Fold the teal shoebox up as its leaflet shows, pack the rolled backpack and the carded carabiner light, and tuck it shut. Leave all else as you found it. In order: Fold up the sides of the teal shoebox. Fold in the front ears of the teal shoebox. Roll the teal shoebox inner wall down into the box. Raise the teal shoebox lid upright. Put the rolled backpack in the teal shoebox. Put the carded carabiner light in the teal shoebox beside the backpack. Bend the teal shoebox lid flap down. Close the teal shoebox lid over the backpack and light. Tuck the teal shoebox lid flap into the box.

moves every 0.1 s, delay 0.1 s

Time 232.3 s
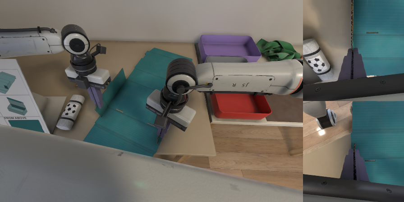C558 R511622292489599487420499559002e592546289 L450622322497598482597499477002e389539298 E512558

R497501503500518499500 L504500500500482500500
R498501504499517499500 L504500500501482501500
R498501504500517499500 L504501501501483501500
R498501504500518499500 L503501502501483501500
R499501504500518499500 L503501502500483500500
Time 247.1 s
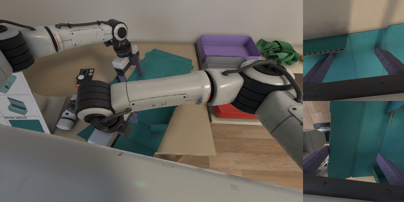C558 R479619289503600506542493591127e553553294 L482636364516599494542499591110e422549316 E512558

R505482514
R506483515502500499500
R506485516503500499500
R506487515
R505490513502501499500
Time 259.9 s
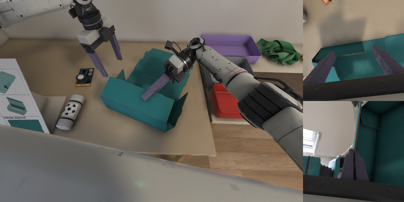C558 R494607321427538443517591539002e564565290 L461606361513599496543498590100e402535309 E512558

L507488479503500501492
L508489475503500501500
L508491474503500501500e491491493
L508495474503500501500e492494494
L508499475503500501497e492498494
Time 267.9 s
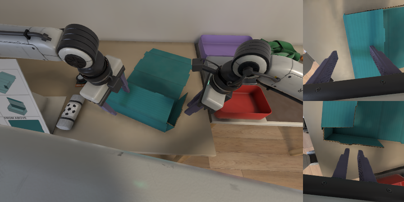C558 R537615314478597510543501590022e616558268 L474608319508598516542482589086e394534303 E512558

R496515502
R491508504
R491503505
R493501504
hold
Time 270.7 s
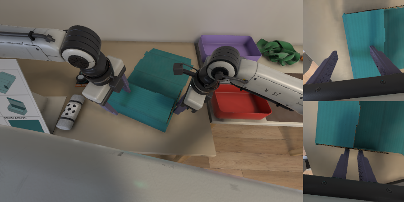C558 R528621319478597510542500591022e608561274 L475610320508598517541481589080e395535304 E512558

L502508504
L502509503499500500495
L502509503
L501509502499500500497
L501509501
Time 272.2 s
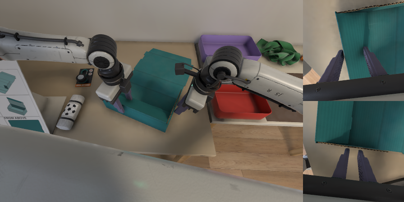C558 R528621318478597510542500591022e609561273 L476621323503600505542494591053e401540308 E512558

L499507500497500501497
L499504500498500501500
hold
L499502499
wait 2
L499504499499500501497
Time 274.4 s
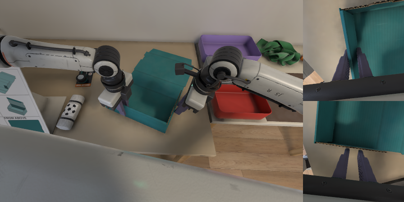C558 R528621318478597510542500591022e608561273 L474628319501600501542499591017e402544308 E512558

hold
L500502499499500500500
L500501500
L500501500500500500496
hold
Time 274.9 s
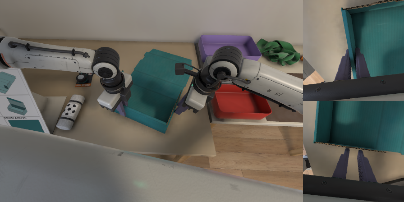C558 R528621318478597510542500591022e609561273 L474629318501600500542499591011e402544308 E512558

hold
hold
hold
hold
hold
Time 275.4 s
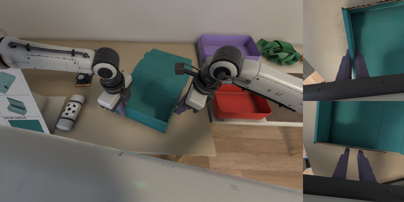C558 R528621318478597510542500591022e609561273 L474629318500600501542499591009e402544308 E512558

hold
R500495499
R500489498500499500491
R500482497
R499477495500500500486
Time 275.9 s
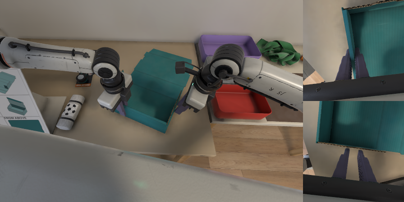C558 R528619318478597510541500591022e609560273 L474629318500600500542499591009e402544308 E512558

R497480493500500501500
R494485492501500502500
R487491491501500503500
R480495490501500504494
R473497490502500505500
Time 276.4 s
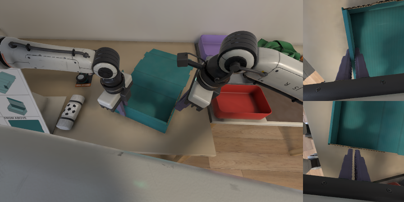C558 R525609314476596511541500591006e609557274 L474629318500600500542499591009e402544308 E512558

R469497490502500506500
R470497491502500505500
R472498492502500504500
R475503493501500503500
R480507494
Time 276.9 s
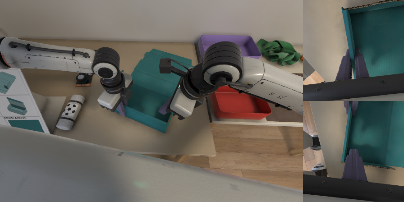C558 R510607309467593515541500591000e603561278 L474629318500600500542499591009e402544308 E512558

R486508495
R491507497
R496504499
hold
hold
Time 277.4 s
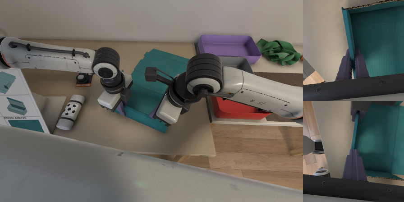C558 R503611306466593515541501591000e598564280 L474629318500600500542500591009e402544308 E512558

hold
R500502500
R499503500
R500504500
R500504500
R500504500
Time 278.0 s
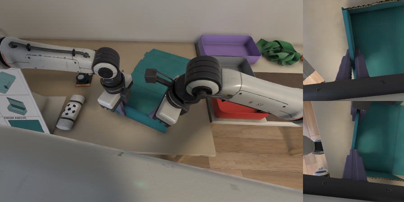C558 R502612306466593515541501591000e598564279 L474629318500600500542500591009e402544308 E512558

R500505500
R500507499
R500509499
R500500500500500500500
hold
hold
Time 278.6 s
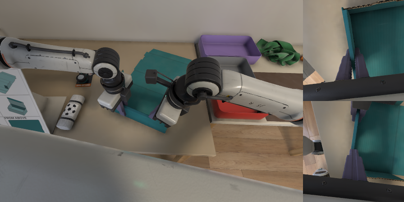C558 R502612306466593515541500591000e598564279 L474629318500600500542499591009e402544308 E512558

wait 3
R500501499
R499504499
R499508498
R499511498
R499513498
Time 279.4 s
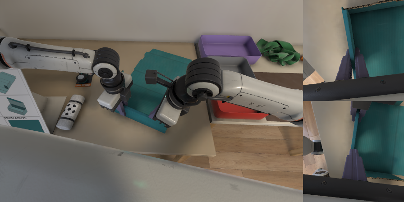C558 R502612306465592516541499591000e598565279 L474629319500600501542499591009e402544308 E512558

R499514498
R499514498498500499500
R499513498
hold
R499512498
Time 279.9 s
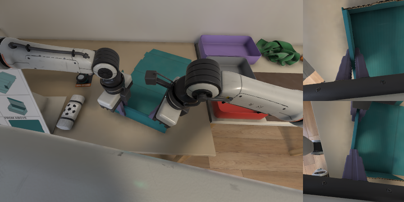C558 R502612307466592516541499591000e598565279 L474629319501600501542499591009e402544308 E512558

R499511498
hold
hold
hold
hold
L500501501
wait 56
R500512498498500500500
R500513499495500501500
R500515499492500502500
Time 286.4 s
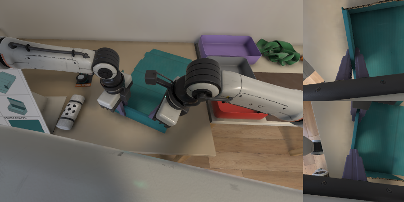C558 R502612307465592516541499591000e598565279 L474629319501600501542499591009e402544308 E512558

R500515499490500503500
R500516499489500504500
R500516498488500504500
R500516498489501504500
R500516498490501503500
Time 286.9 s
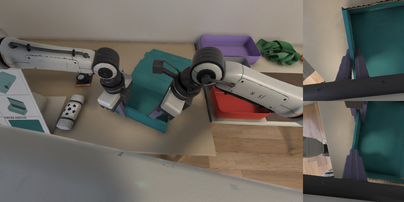C558 R502612307458591500540518590000e599566278 L474629319501600501542499591009e402544308 E512558

R499516498491500502500
R499517498493500501500
R499516497496500500500
hold
hold
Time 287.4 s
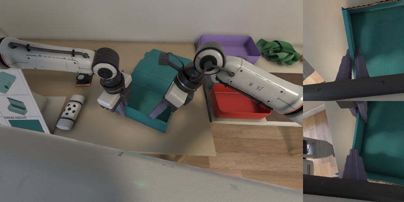C558 R502612307453587488538532586000e599567278 L474629319501600501542499591009e402544308 E512558

L501501501
hold
R499517498
hold
hold
L501501501499500500509
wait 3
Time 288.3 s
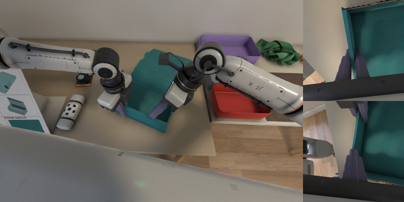C558 R502612307453587488538533586000e599567278 L474629319501600501542499591018e402544308 E512558

hold
L499501500
hold
R500516499
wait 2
L499501498498500501506
L498501496496499502500
L497501495495499502500
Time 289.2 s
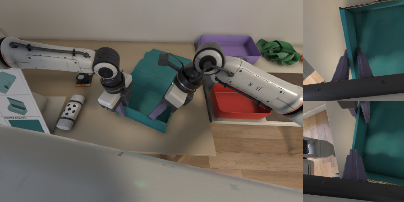C558 R502612306453587488538533586000e599567278 L474629319500600500542500591018e402544309 E512558

L497502496495500502500
L498502498496500502500
L498503497497500502500
L497503497
R500517499 L497504496
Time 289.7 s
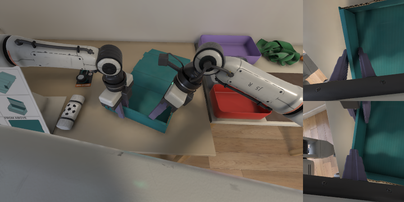C558 R502613306452587488538533586000e599567278 L474629317498600494541507591025e404544310 E512558

L497504496
L498504496
L497505495
hold
L497505495
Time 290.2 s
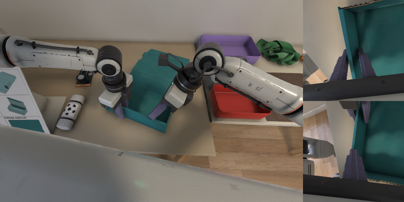C558 R502613306452587488538533586000e599567278 L473629317497600494541506591025e403544309 E512558

L497504495
L497504495
R501517499500501498500
hold
hold
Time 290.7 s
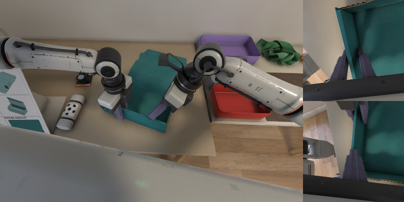C558 R502613306452587488538533586000e599567277 L473630316497600494541506591025e403545309 E512558

L498504497499498500497
L498504497500495499500
L498504497500496500500
L498503498
L499503500499500501496
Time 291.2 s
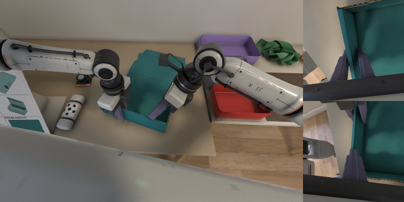C558 R502613306452587488538533586000e599567277 L473630315499600495536505593022e402545308 E512558

hold
hold
L499502499499500501495
hold
R501517499 L499502499498500501493
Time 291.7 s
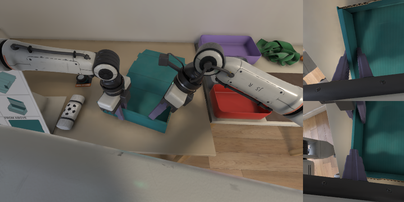C558 R502612306452587488538533586000e599567277 L473630316499600496535504593018e402545308 E512558

hold
L498503499
L498504499497501501494
hold
L499505500
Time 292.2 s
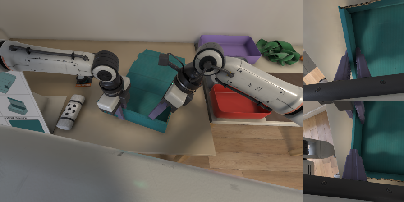C558 R502612307452587488538533586000e599567278 L473630316499600498535502594013e401545308 E512558

L499505500496501501495
hold
hold
hold
L499504501496500501497
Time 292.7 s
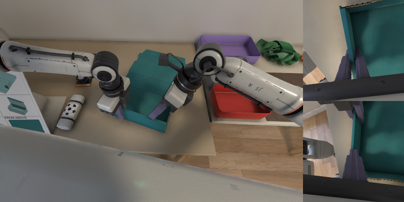C558 R502613307452587488538533586000e599567278 L473631315500600498536502593010e401545308 E512558

L499504501496500501497
L499504501496501501497
L499504501496501502497
L499504501496501501497
hold
L499505500
L499509500
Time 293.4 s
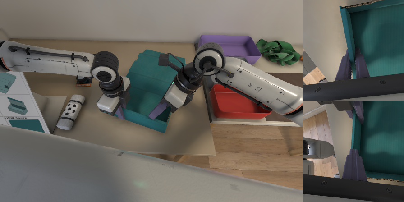C558 R502613307452587488538533586000e599567278 L473631315500600498535502594010e401545308 E512558

L499513500
L499515499
L499516499495500502506
R501517498 L498516499
L498515499
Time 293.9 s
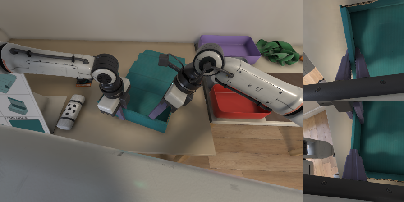C557 R502613307452587489539532586000e599568278 L473632316500600499535501594010e401546308 E512558

L498514499
L498514499
L498512500496501502506
R501517498 L498512500
L498512500
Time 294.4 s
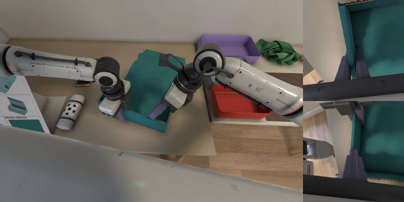C558 R502613307452587489539533586000e599568278 L473635315500600498535502594011e402548308 E512558

L498511500
L499510500
hold
hold
R501511497 L499509500496501501505
R501505496 L499508500
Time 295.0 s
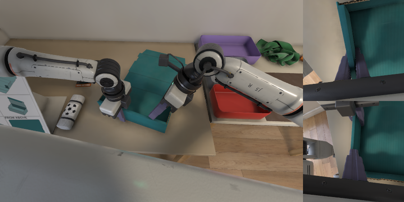C558 R502613307452587489539532586000e599568278 L473636316500600499535501594010e402548308 E512558

R503494495 L498506499
R505484495499499499514 L498505499497500501500
R506479499501500502508 L498502499498500501505
R508483501502500504513 L498500499498501500500
R512486502502500506500 L499499500499501500505
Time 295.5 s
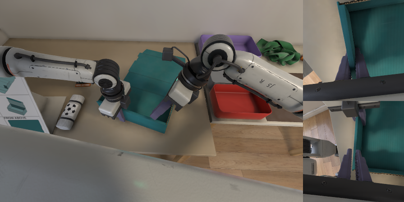C558 R504606305452587489538532586014e601565277 L472635315500600499536501593009e401548307 E512558

R516487503502500506506 L501498500
R520488505502500506500 L501497500501500500500
R524489506502500506507 L501496500501500499500
R529492505502500506500 L500496501502500499500
R531494505502500505503 L500496501
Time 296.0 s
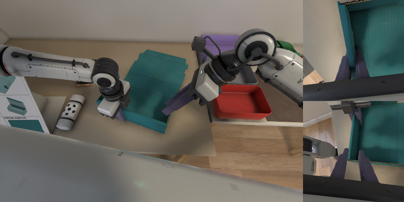C558 R515599307442581493535533588027e612564269 L473634314500600500536500593009e401547307 E512558

R525496505501500504500 L500497500502500499500
R517499504500500503500 L500498500
R508501502
hold
hold
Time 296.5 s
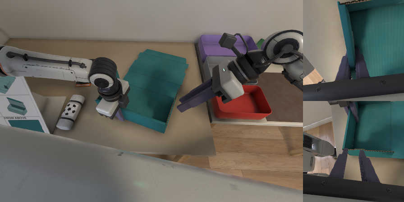C558 R525597309437578494533534588030e619563260 L472633314501600501536498593009e400547306 E512558

hold
R503500501500500501500 L500500500500500500500
R507498503500501503503 L500499500
R513497505499502505500 L501498501
R518495507498503506506 L501497500
R522494511498504509500 L501496500501501500500
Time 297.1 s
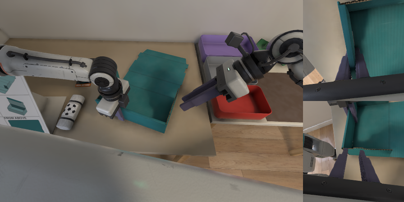C558 R528596310434575494533536587030e621563258 L472632314501600501536499593009e400547306 E512558

R526494513497504511503 L501496500502501499500
R528494514497505511500 L502495501502502499500
R527494514497506511503 L501493501
R525495515497506512500 L501492500502502499500
R523495515497505512503 L501492501
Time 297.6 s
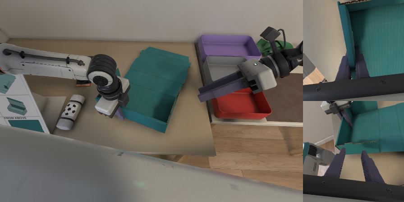C558 R543592317420560497532547582042e625564250 L473629315501600503538497592009e400545306 E512558

R518496516496505512500 L501491501502502499500
R513496518496506512500 L502490501502502499500
R509498518494506510500 L502490500503502499500
R508498518492507508500 L502490499503502499500
R507498517492508507500 L502490500502502498500
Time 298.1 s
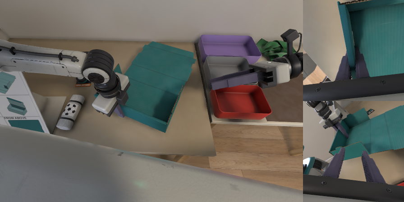C558 R552590327409541502529560574045e623568250 L474624315503600507542493591009e398543306 E512558

R507499517492508507504 L502489500502502498500
R507500517491508508500 L502489500503503499500e499492500
R508499517491508508505 L502490501503503499500
R508500517492507507500 L502489501502502498500
R506500517492507507500 L502489500502502498500
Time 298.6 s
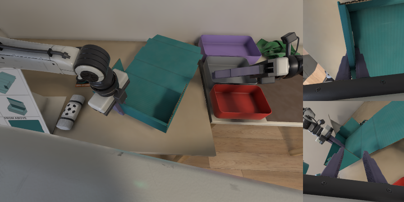C558 R557589337404528510528576558050e620570254 L475619315506599511546488588009e397540305 E512558

R506501517491508507500 L502490500502502499500
R507501517491508508500 L502491500502502499500
R507502516492508508503 L502491500502502499500
R506502514492508507504 L502492500502502499500
R506503513491508507500 L502493500502502499500
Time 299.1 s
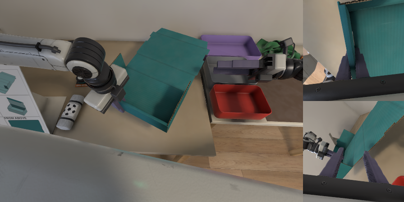C558 R560590346403516520523588541053e616572258 L476613315508599514549484586009e396538305 E512558

R506503514492508508500 L502493500
R506503514492507508500 L501494500501501499500
R505503513492507507500 L501495500502501498500
R504504510494506505500 L501496500
R503505507495504504500 L500497500501501499500
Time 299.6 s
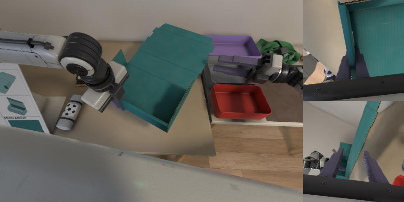C558 R564591354405506532514596523054e613575258 L477610315510598516551481584009e395537304 E512558

R502504506496503503500 L500498500
R501502504498503502500 L501499500
hold
hold
R500500500
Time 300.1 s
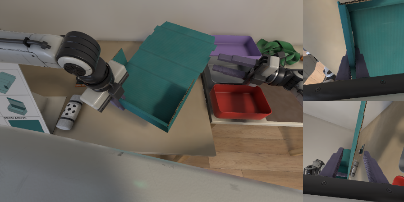C558 R565593356407503537510598517054e612576258 L477609315511598517552480583009e395537304 E512558

hold
R499501500
R497501502
R493501503500500500492
R491500505
R489500505500500500486
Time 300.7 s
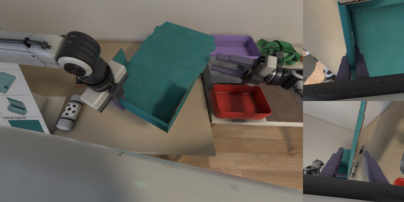C558 R563593357407504537510598517054e611576259 L477609315511598517552480583009e395537304 E512558

R488500506
R488500505500500500479
R488500505
R487501504500500500497
R489501503
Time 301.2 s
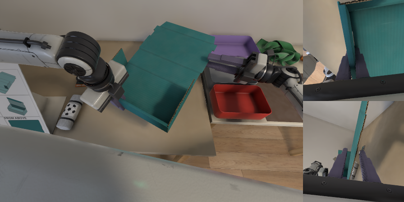C558 R556593360407503537510598517030e609577261 L477609315511598517552480583009e395537304 E512558

R492501503
hold
hold
R500500500500500500470
hold
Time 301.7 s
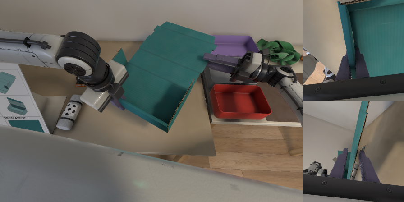C558 R553594361407503537510598517020e608578262 L477609315511598517552480583009e395537304 E512558

hold
hold
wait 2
R500496498502500499500 L500499500
R500492497504500498500
R499490497505500497500
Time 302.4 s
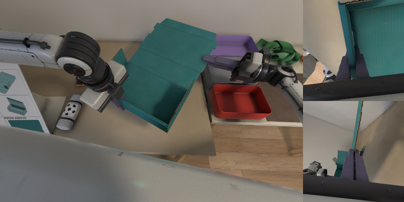C558 R553593361407504537512598518002e608578261 L477609315511598517552480583009e395537304 E512558

R498490498506499496500 L500499500
R498490497507499496500
R498490496508499496500 L500500500
R497489496509499496500
R496489496509499495500 L499501500
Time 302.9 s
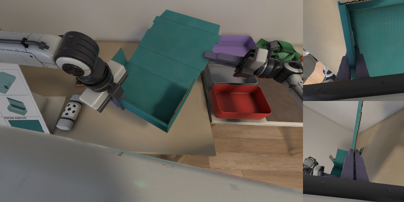C558 R552587360408506538519593531002e612577258 L477609315511598517552479583009e395537304 E512558

R495489495509499494500 L500502500
R495489494510499494500 L500502500499499501500
R495489493511498494500
R493489493511498494500 L500502501
R492490492511498494500 L499503501499499501500
